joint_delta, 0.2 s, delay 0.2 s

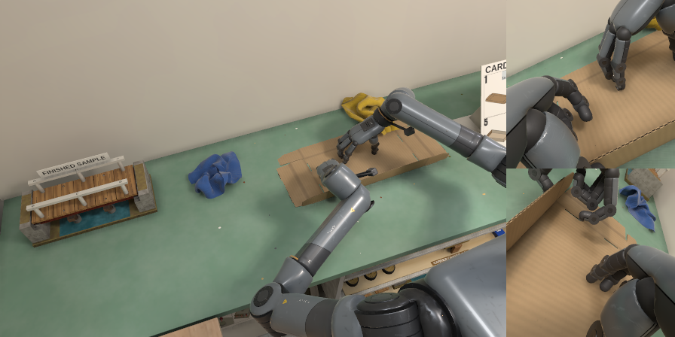R joints 46 34 -33 75 80 -74 -51, 645 -123 16, 2 1 -100, 18 98 2, 88, tips 16 -6 123, 28 98 125, 6 99 124, -17 99 121. L joints 34 35 -52 111 19 -70 71, 563 5 31, 1 -26 -97, -100 5 -3, 30, tips 17 -14 108, 27 -78 109, 6 -44 75, -13 -40 67. Torso joints 655. Camera -50 464 1027, 60 -19 -77, -38 -92 -7

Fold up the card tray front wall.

R500493493480500500491498t501503501i500500500m500500501r500500500 L525494497466519514495499t500500499i500500500m500500500r500500500 T499
